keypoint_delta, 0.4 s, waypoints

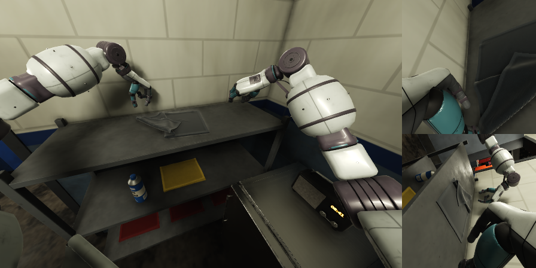R 179 217 640, -13 73 67, -99 -7 -11, 23, tips 21 28 153, 22 88 155, 9 54 93. L -329 260 709, -24 97 -1, -64 -17 -75, 24, tips 21 -27 153, 22 -89 155, 9 -54 92. Head 25 33. Camera 1563, 0 54 84, 100 0 0

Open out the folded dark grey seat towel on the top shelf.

R500500500496501499505501500t500500500i500499501m500500500 L569470516497502525492496519t500500500i500500500m500500500
